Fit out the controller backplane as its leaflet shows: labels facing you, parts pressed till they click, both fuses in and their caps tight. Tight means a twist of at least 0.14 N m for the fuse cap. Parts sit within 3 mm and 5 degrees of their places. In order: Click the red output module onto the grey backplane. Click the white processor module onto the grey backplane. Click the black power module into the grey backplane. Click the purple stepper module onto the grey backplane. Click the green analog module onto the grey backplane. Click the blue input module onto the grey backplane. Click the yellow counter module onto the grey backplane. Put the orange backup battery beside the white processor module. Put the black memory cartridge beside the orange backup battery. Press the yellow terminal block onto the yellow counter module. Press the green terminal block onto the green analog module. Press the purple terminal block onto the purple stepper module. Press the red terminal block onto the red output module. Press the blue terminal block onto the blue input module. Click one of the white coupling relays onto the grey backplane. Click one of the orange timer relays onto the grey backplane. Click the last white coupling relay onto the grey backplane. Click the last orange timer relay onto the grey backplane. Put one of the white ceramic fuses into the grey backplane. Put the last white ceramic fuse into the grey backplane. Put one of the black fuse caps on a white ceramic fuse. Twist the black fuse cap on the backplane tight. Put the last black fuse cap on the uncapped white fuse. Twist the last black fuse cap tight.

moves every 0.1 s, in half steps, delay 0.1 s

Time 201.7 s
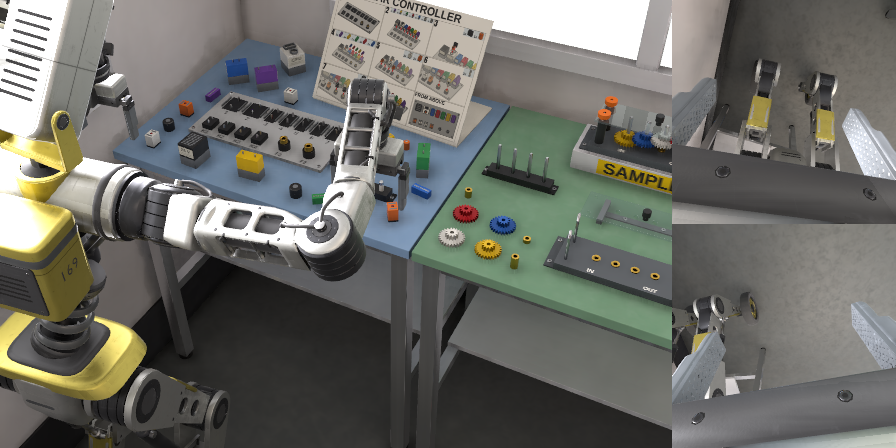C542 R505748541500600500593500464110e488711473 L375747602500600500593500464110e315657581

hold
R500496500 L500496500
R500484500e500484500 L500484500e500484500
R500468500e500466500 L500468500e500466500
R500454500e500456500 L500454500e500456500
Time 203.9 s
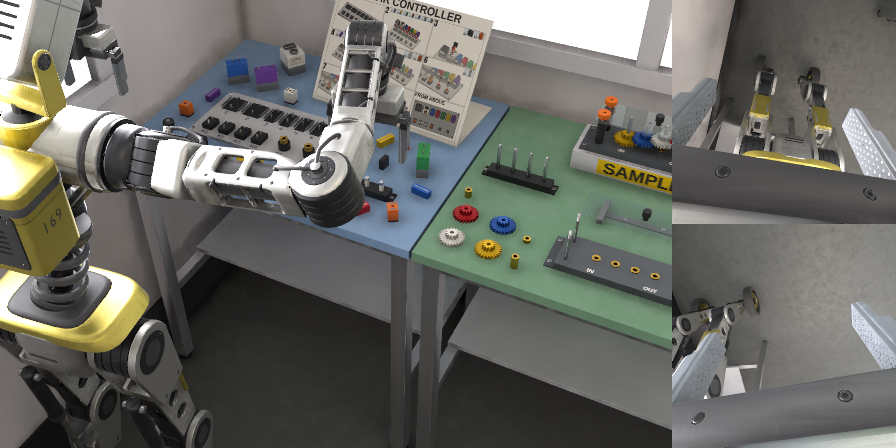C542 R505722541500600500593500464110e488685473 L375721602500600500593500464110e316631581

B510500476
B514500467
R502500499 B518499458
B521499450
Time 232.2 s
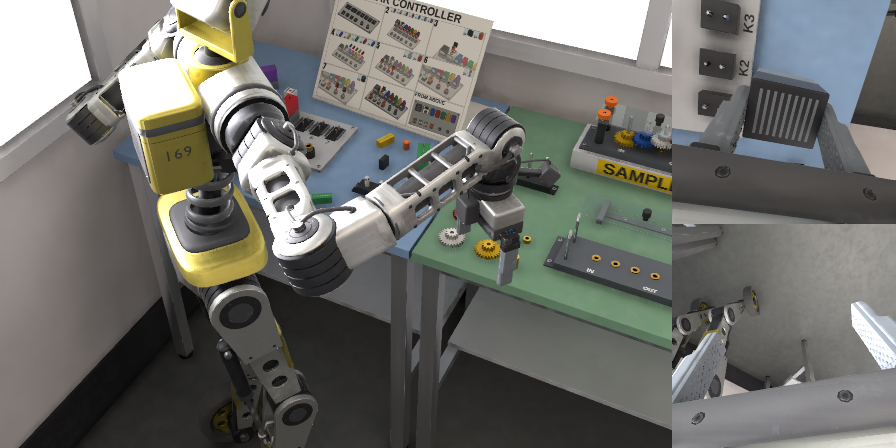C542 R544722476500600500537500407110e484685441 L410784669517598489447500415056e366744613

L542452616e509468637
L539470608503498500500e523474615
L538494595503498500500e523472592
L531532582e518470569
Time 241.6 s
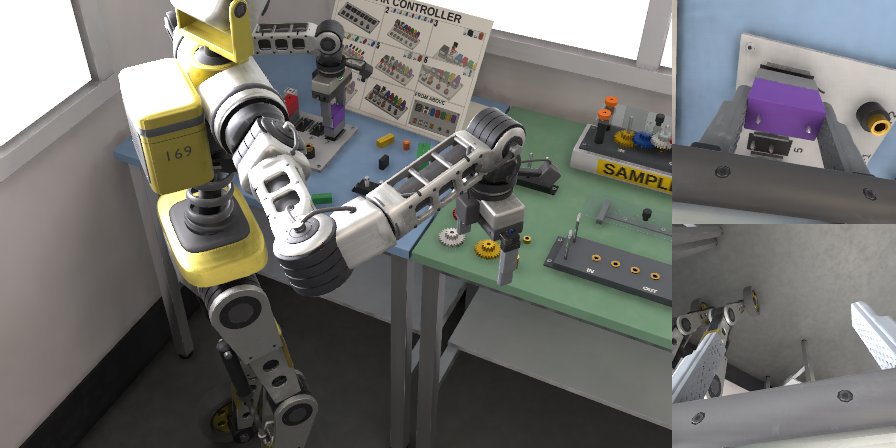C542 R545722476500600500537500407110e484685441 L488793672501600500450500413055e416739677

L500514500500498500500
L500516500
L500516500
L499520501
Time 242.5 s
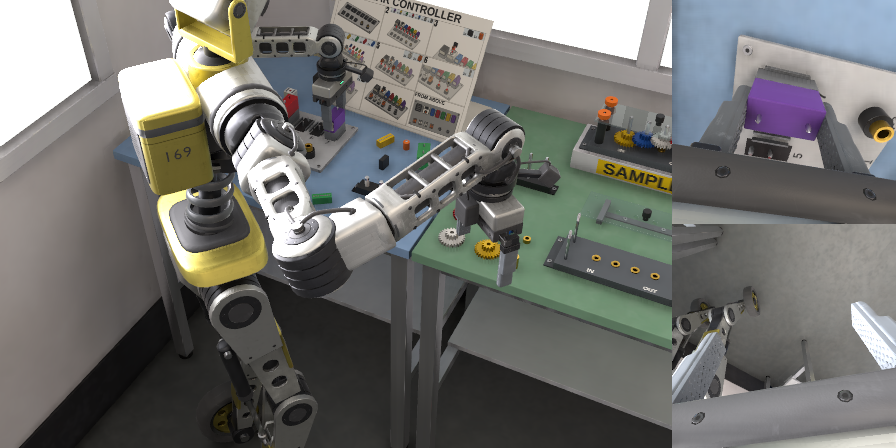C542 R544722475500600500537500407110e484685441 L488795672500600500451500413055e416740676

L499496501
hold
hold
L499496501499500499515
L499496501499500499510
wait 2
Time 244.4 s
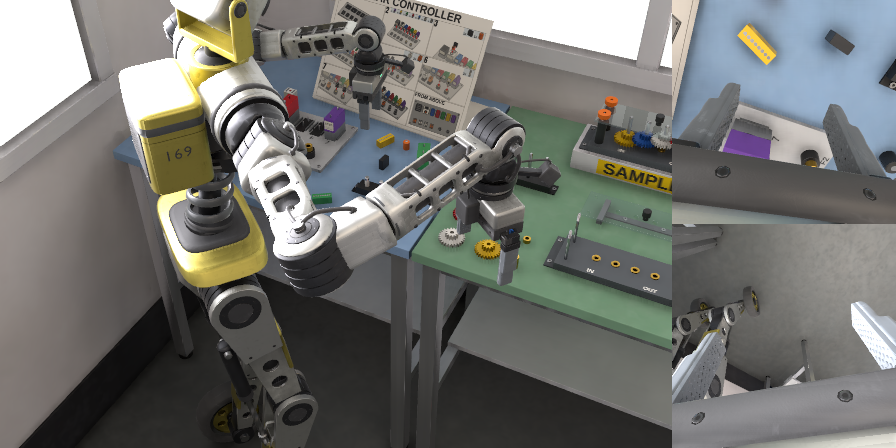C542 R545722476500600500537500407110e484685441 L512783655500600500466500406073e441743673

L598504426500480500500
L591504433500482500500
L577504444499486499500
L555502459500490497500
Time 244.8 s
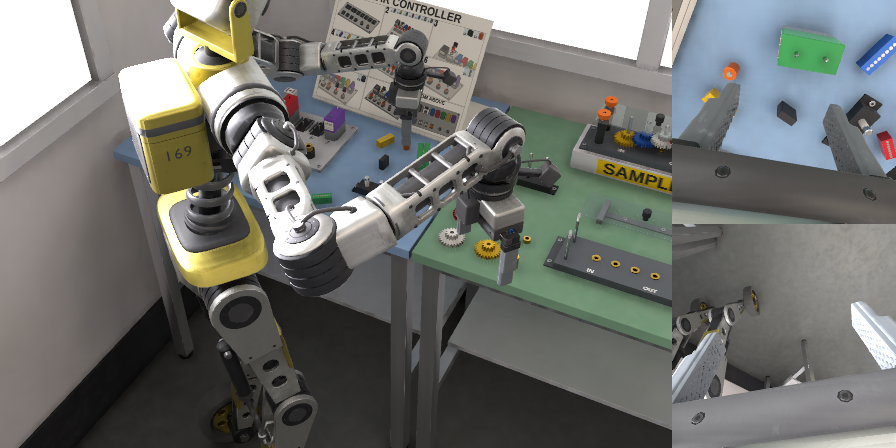C542 R545722476500600500537500407110e484685441 L533784640499600500479500402073e463744659

L531502478500494497500
L513502493
L503502500
L500500500500500500500
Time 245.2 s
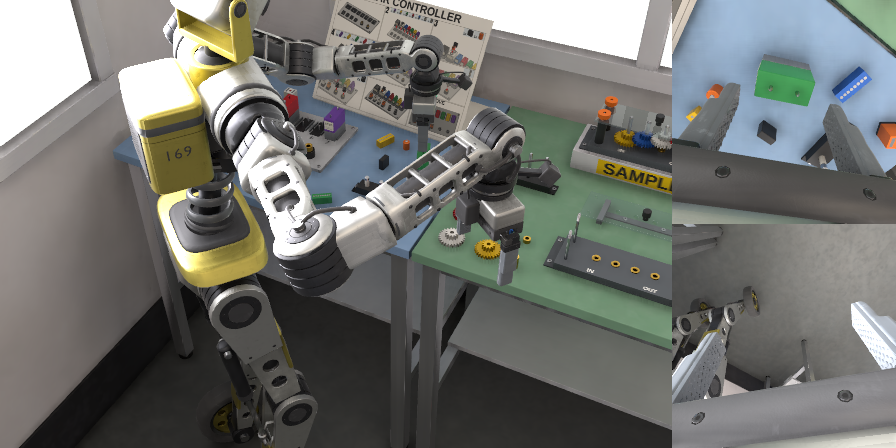C542 R545722476500600500537500407110e484685441 L539784636500600500483500401073e470743653

hold
L500508500
L500522500
L500538500
L500552500500498500500
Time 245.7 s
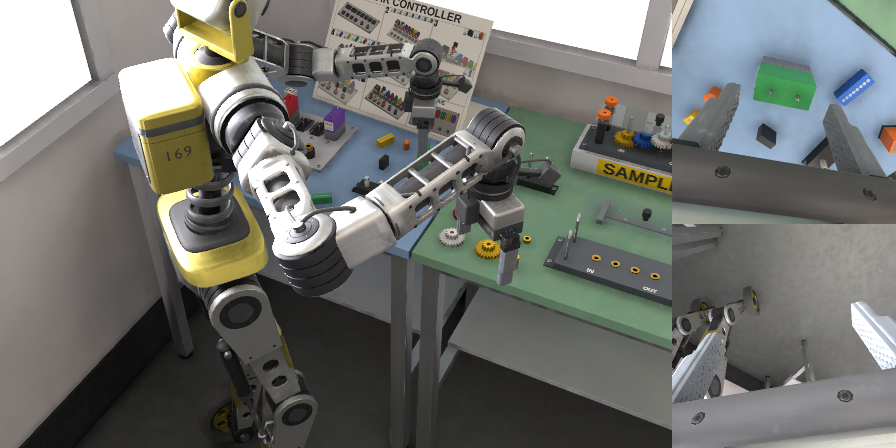C542 R544722476500600500537500407110e484685441 L539787636500600500483500401073e470743653

L499554499
L499542499
L500524500
L500510500
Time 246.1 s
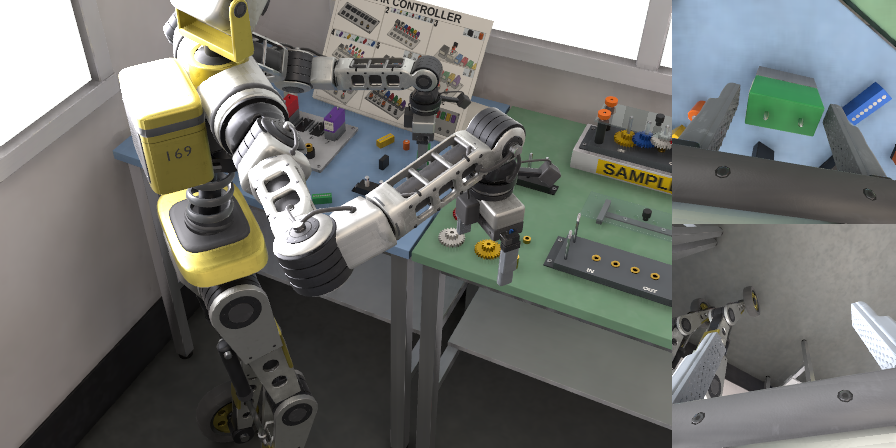C542 R545722476500600500537500407110e484685441 L539797635500600500484500401073e468746651

L500502500500500500460
L500500500500500500460
L500500500500500500460
L500500500500500500490
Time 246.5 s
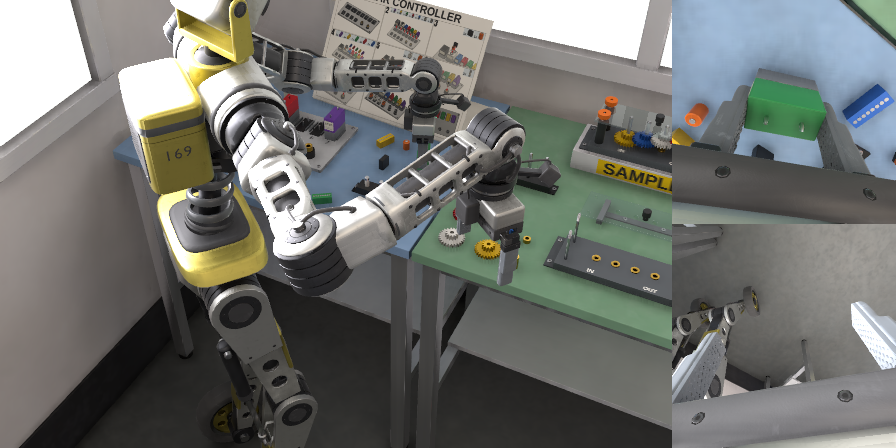C542 R545722476500600500537500407110e484685441 L539798635500600500484500401055e468747651

L499490501500498500490
L496470504500494500490
L484456513500482500500
L469454522500462500500
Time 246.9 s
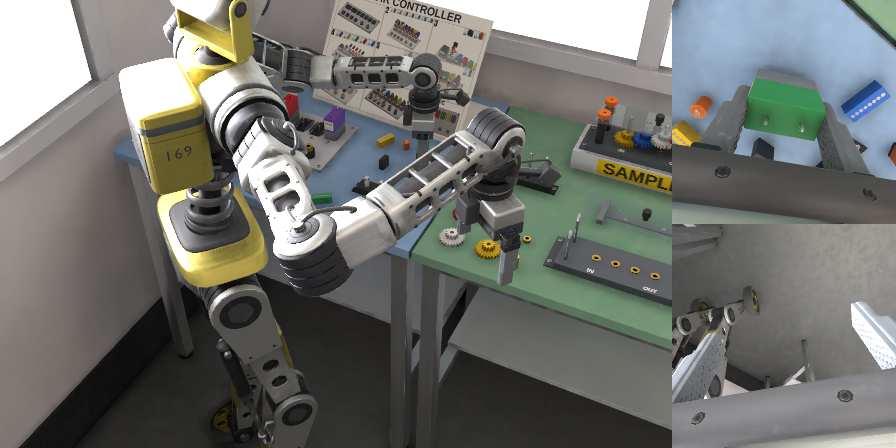C542 R545722476500600500537500407110e484685441 L538794636500600500487500401055e468746651

L449460534499442501500
L435462545499426501500e445510541
L425464552500416500500e436492560
L423464553500412500500e432472576
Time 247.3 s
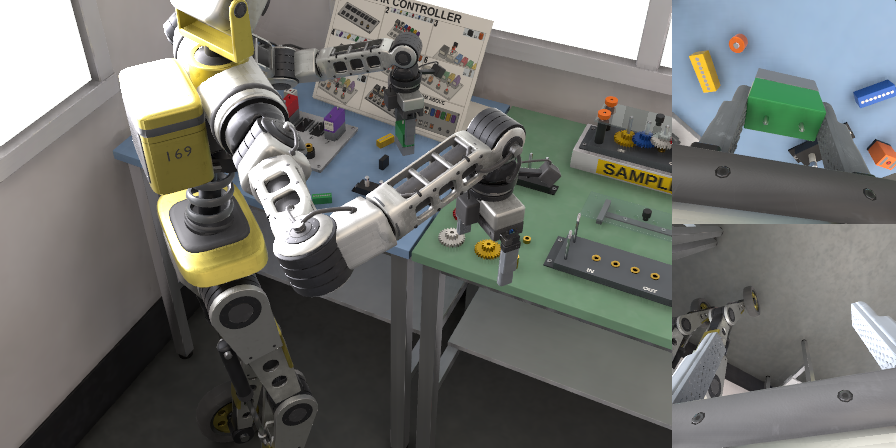C542 R545722476500600500537500407110e484685441 L526785644500600500532500405055e460748658

L423464553499410501500e430456577
L423466553499410501500e429444576
L423466553499410501500e425452560
L422466552499412501500
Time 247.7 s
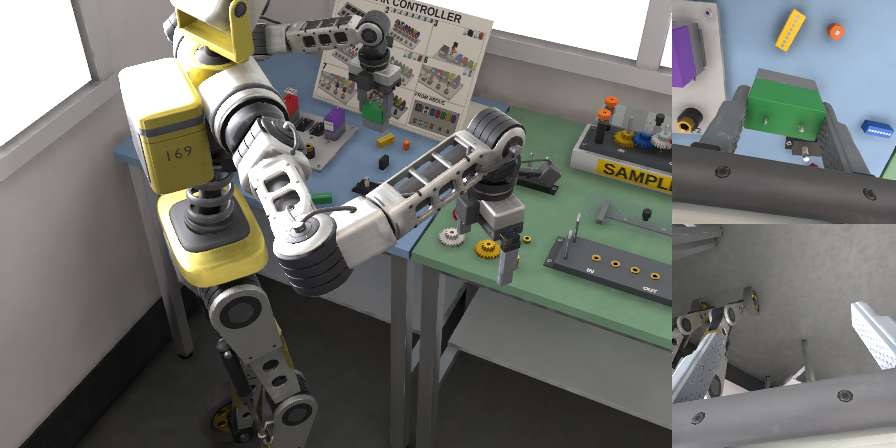C542 R545722476500600500537500407110e484685441 L510778655501600500583500445055e444740674

L422470552499410501500
L423476553501410501500
L422484555501410501500
L422494555500408500500
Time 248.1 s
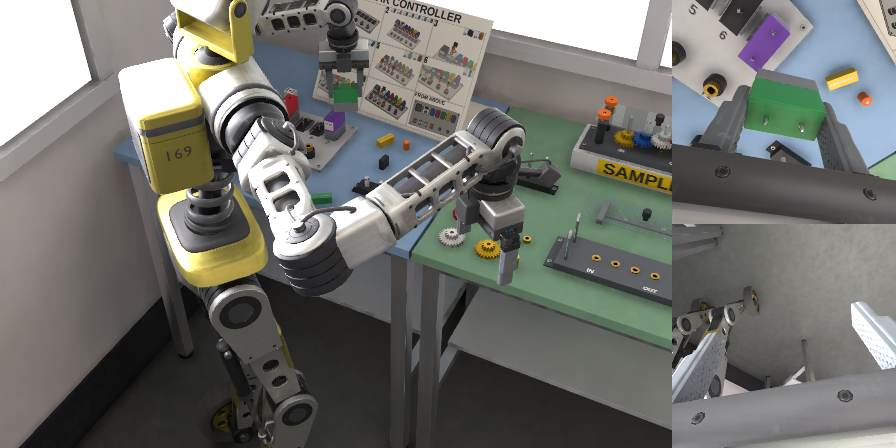C542 R545722476500600500537500407110e484685441 L494772666500600500600500508055e427734680

L423512553499410501500
L426534550499414501500
L433552546500422500500
L442562541501432501500
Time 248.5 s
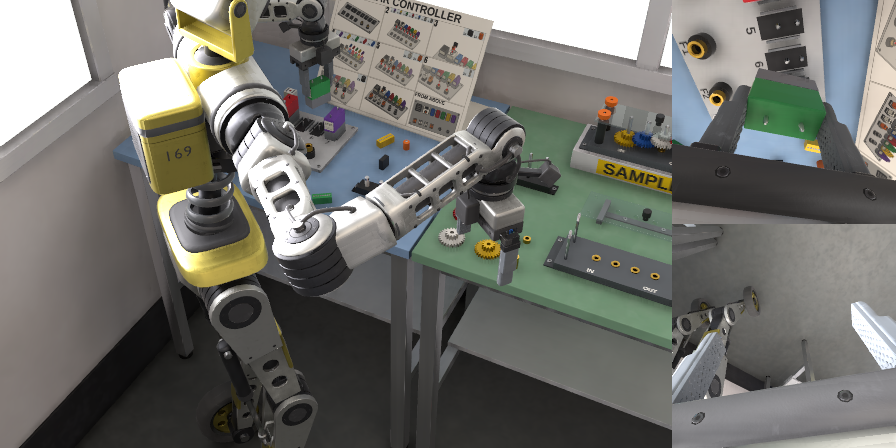C542 R545722476500600500537500407110e484685441 L477776677500600500575500566055e408724683

L456562529501450501500
L474552517500470500500
L489534508500486500500
L496514501
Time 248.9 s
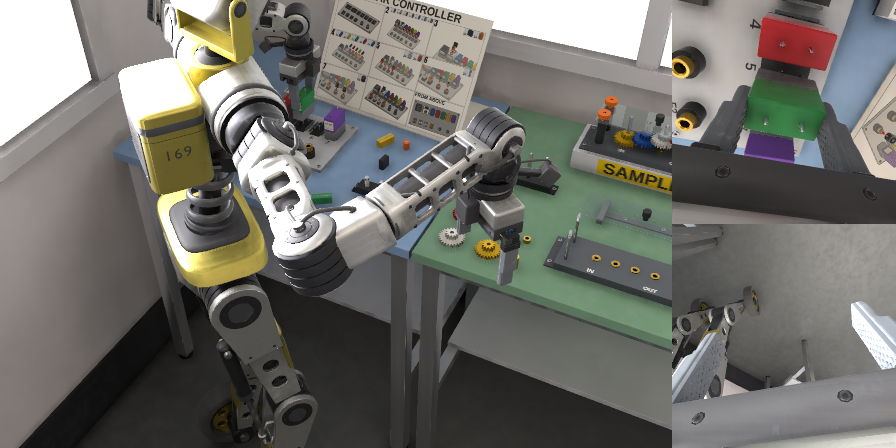C542 R545722476500600500537500407110e484685441 L470788683500600500550500587055e399719682

hold
hold
hold
L500510500
L501520501
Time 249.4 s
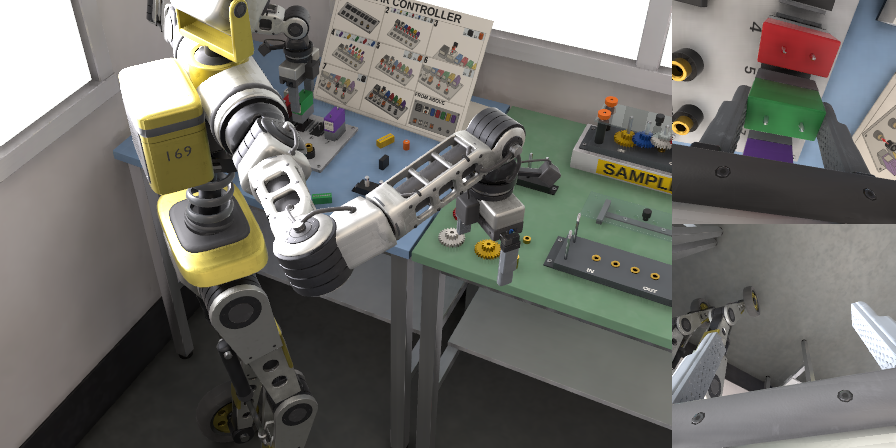C542 R545722476500600500537500407110e484685441 L469789683500600500549500587055e399720682

L500522500501500499500
L500518500
L500516500
L500514500
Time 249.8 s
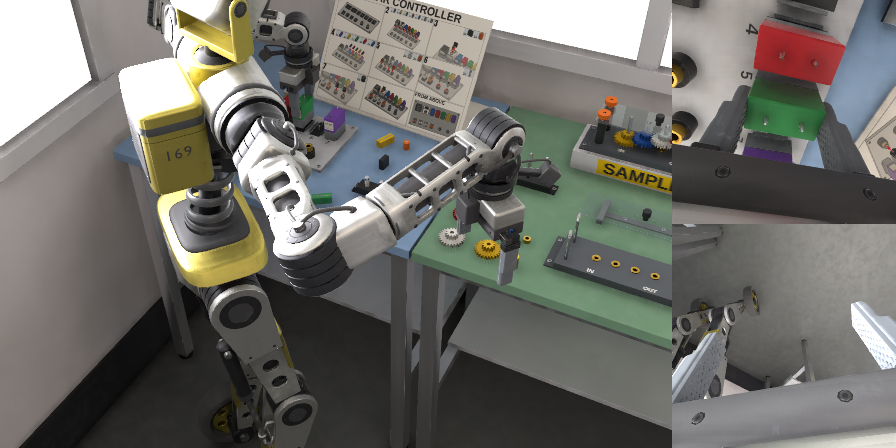C542 R545722476500600500537500407110e484685441 L469793683500600500550500587055e399723681

L500518500
L500522500
L500524500
L500528500
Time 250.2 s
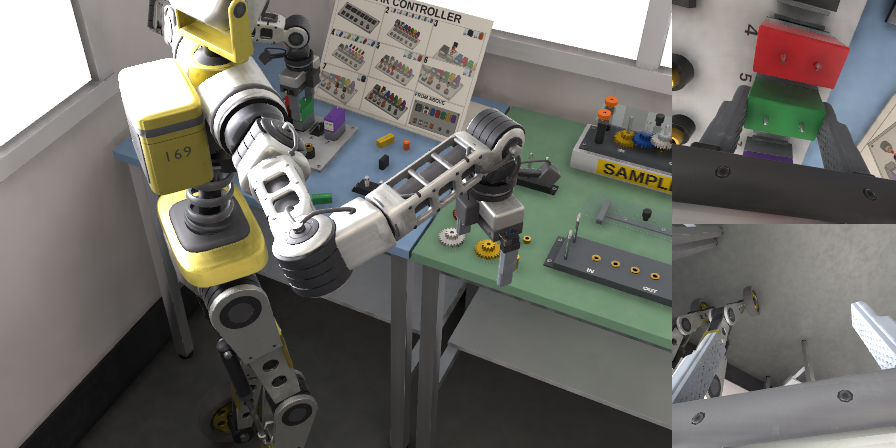C542 R544722475500600500537500407110e484684441 L469795683500600501550499587055e399724680

hold
hold
L500514500
L500506500
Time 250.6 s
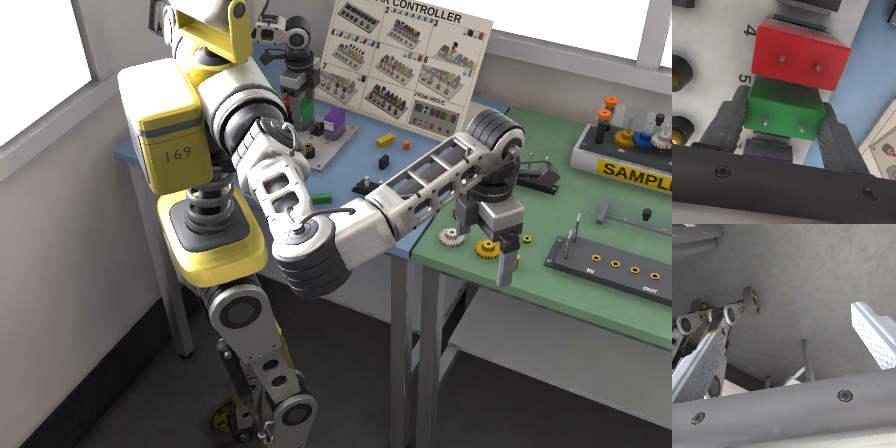C542 R544722475500600500537500407110e484684441 L469795683500600500550500587055e399725680

L500500500
L500498500
L500496500
hold
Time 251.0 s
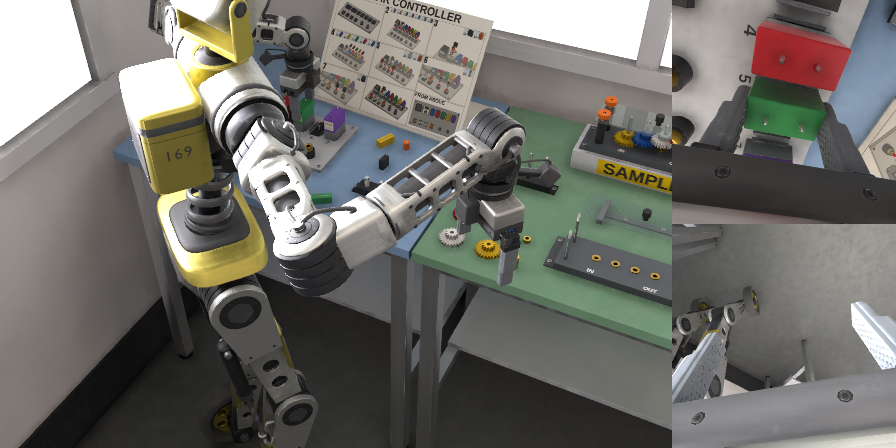C542 R545722476500600500537500407110e484685441 L469795683500600500550500587055e399725680

hold
L500496500500500500515
L500496500500500500510
hold
hold
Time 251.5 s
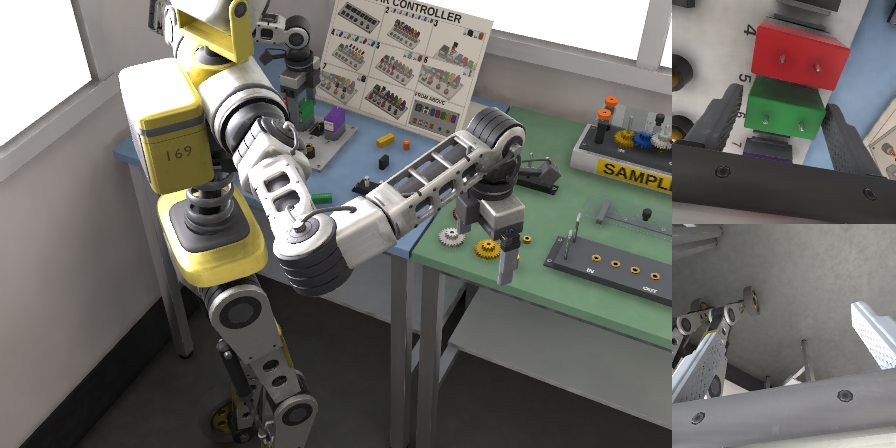C542 R545722476500600500537500407110e484685441 L469795683500600500550500587066e399724680

L499490501
L497470503500502500500
L491450511500506500508
L483438525500510500500e482446510
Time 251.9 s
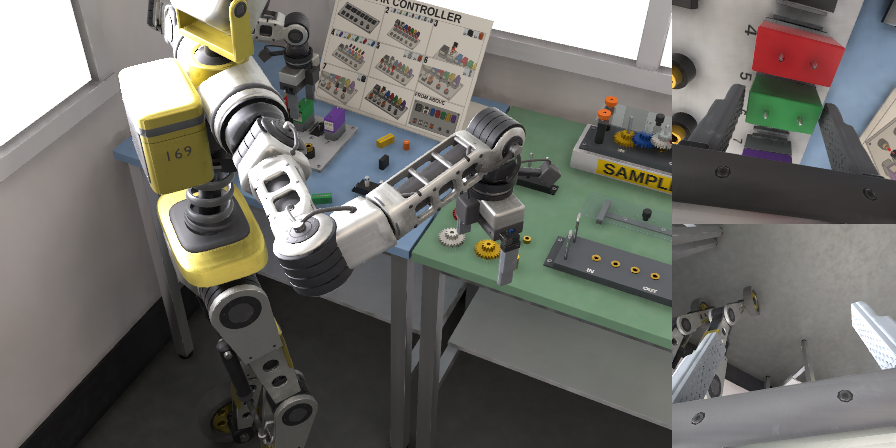C542 R545722476500600500537500407110e484685441 L469792683500600500550500587065e398722681

L469444542500518500500e466480491
L450464563500528500500
L434484584500536500500
L426498596501540501500
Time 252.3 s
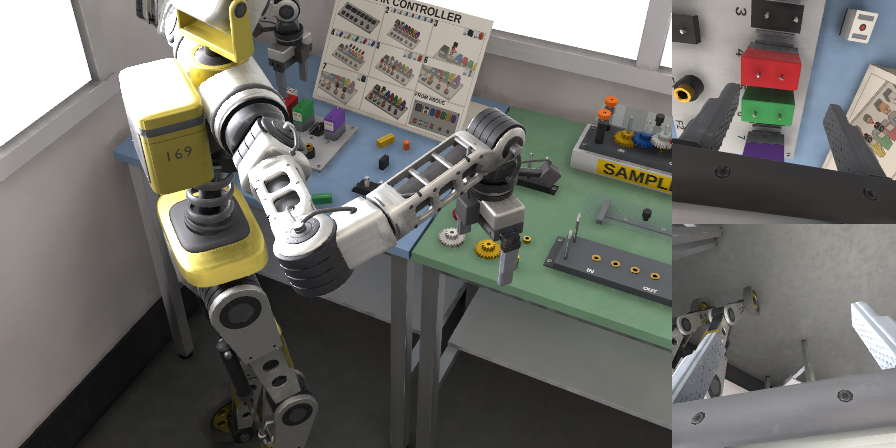C542 R545722475500600500537500407110e484685441 L463781692501600500561499579073e392717680

L423506599501542501500
L422510600500544503500
L420512601500544503500e492494497
L423512601501544501500e499488504
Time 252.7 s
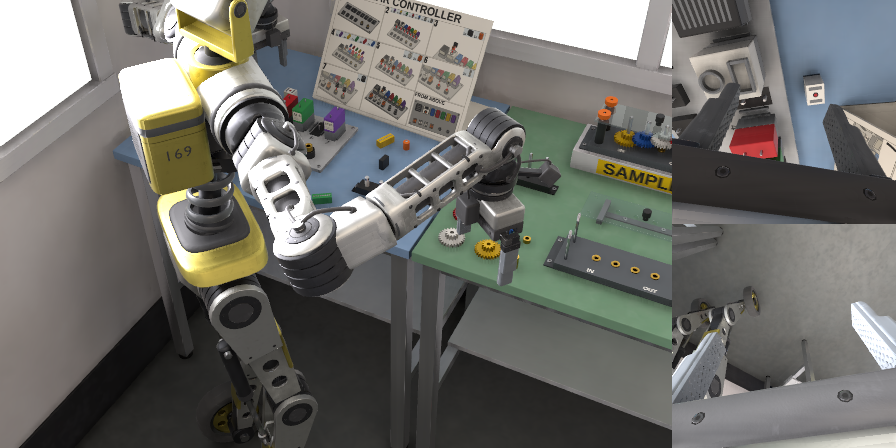C542 R544722476500600500537500407110e484685441 L447781712501600500582500557073e385721675

L424512597500542500500e507486510
L427512591500540500500e517482517
L439510580501534501500
L454508559503524500500
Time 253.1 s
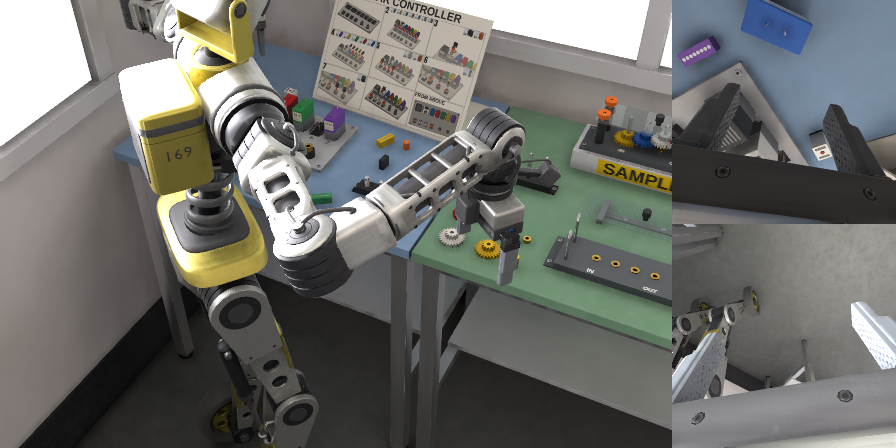C542 R545722476500600500537500407110e484685441 L431783732501600499595500530073e386718677

L471506537503514500500
L487504515501506501500
hold
hold
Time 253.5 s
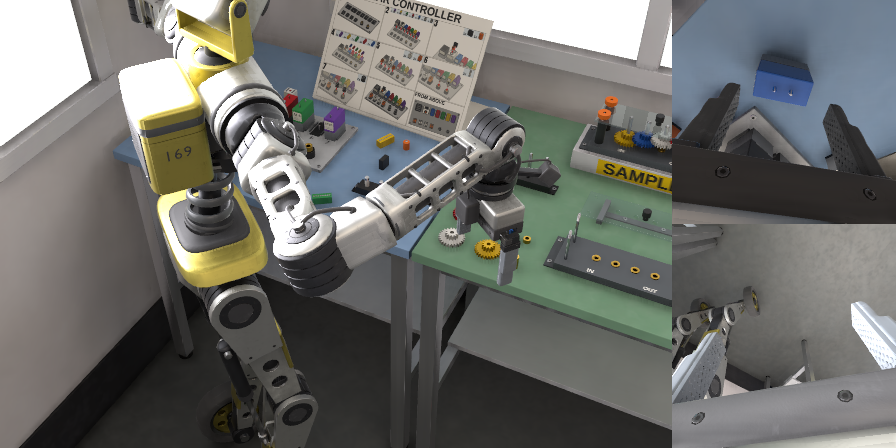C542 R544722476500600500537500407110e484685441 L424784741500600500598500518073e389716679

L500514500
L500530500
L500546500
L500554500
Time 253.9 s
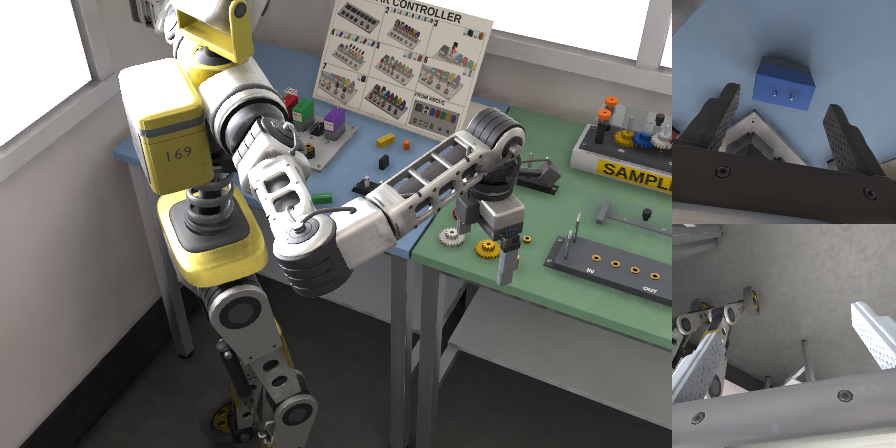C542 R544722476500600500537500407110e484685441 L424787740500600500598500518073e390716679

L500548500
L500534500
L500518500
L500506500501500501460
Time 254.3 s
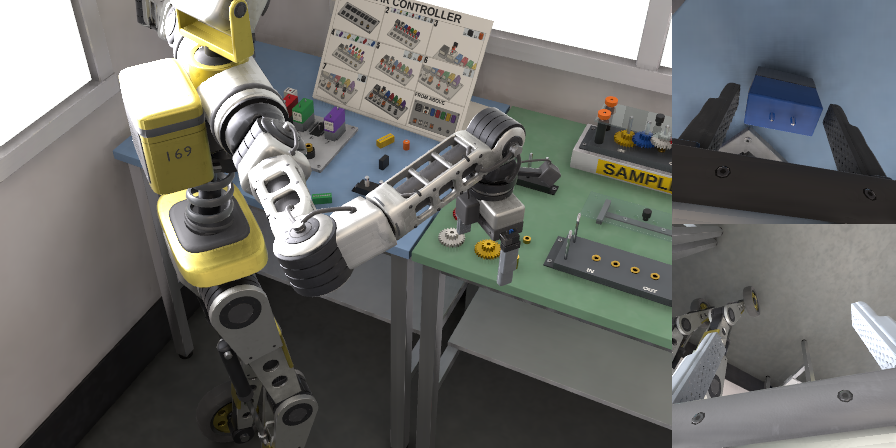C542 R545722476500600500537500407110e484685441 L424797740500600500598500518073e393719680

L500500500500500500460
L500498500500500500460
L501498501500500500490
L501496501501500499490
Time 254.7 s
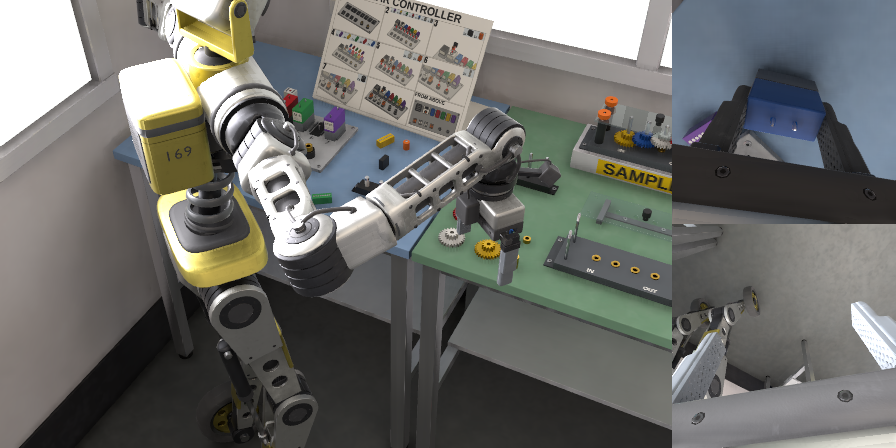C542 R545722476500600500537500407110e484685441 L424798740500600500598500518055e393720680

L501480496501498499490
L506460489500496500500
L516440470499486501500
L527428451497474500500
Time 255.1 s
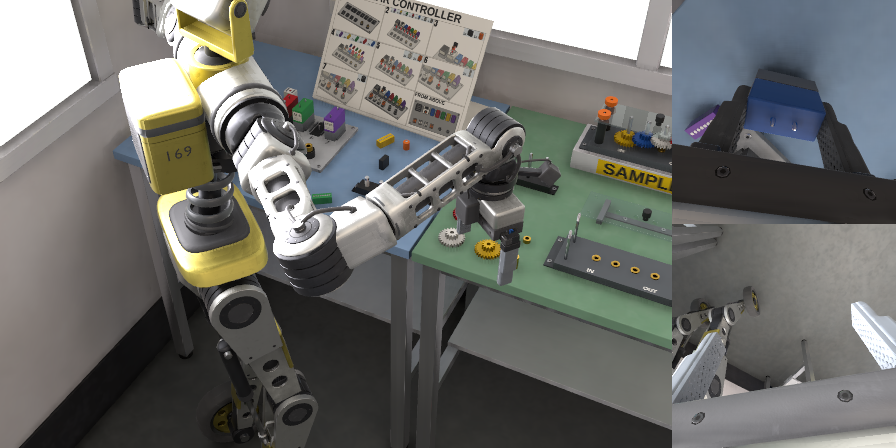C542 R544722476500600500537500407110e484685441 L425794740500600501598500519055e391718679

L534424435500466500500
L539426425500460500500
L544438414499454501500e476512479
L550456406497450500500e483512483
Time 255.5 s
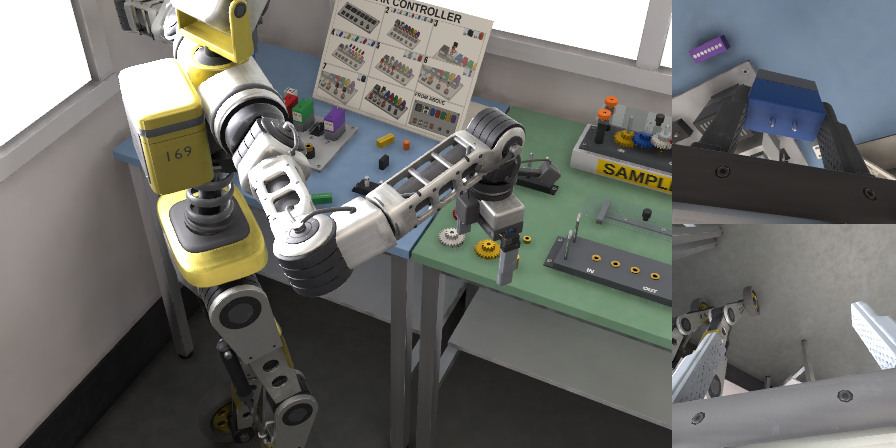C542 R544722476500600500537500407110e484685441 L432778727500600501591499541055e383718674

L554476401499446499500e490512487
L554494401499446499500e496512493
L549514410497452500500
L540534424497462500500
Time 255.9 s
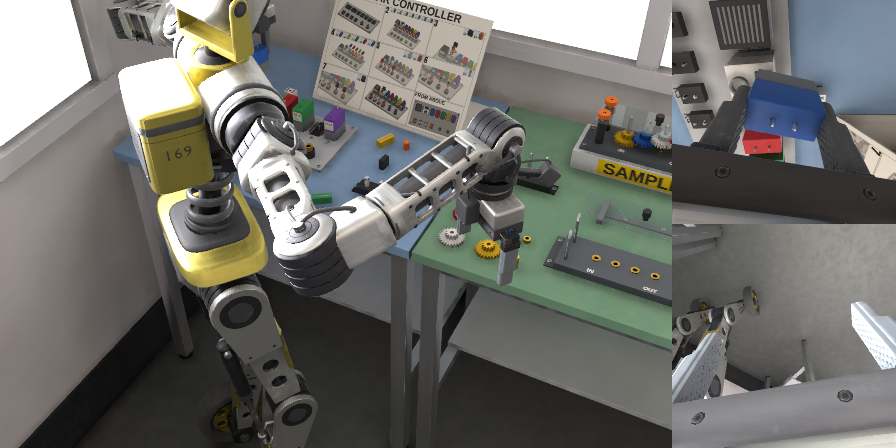C542 R544722476500600500537500407110e484685441 L443772707500600501569499572055e380721671

L531556446499472499500
L521572462499480499500
L513566479499488499500
L507548490
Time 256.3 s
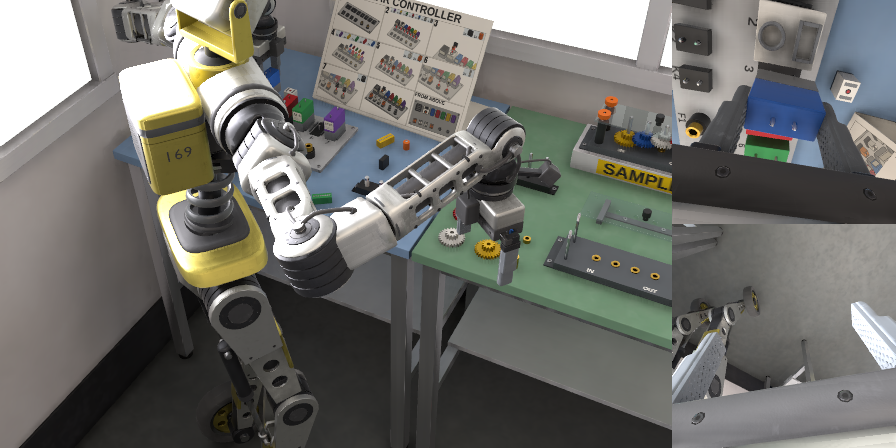C542 R545722476500600500537500407110e484685441 L449783695499600500552500586055e382723671

L501524496
L500508497
hold
L500500500
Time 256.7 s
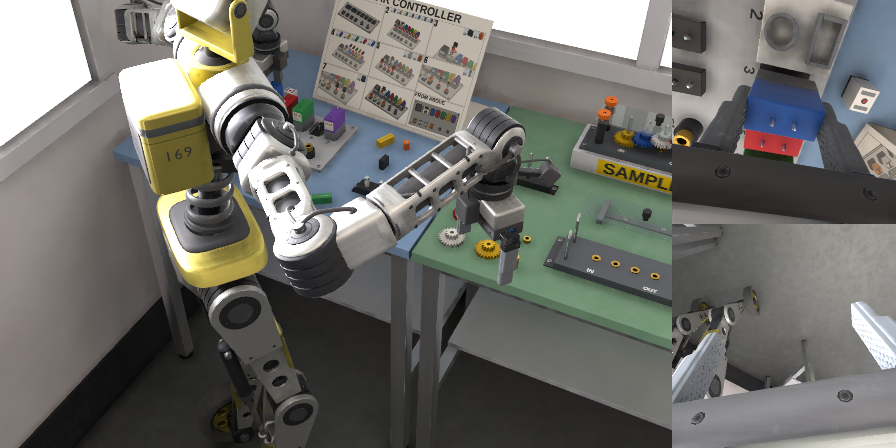C542 R545722476500600500537500407110e484685441 L450789694500600500550500587055e382724671

hold
L500510500
L500518500500498500500e504494504
L500520500
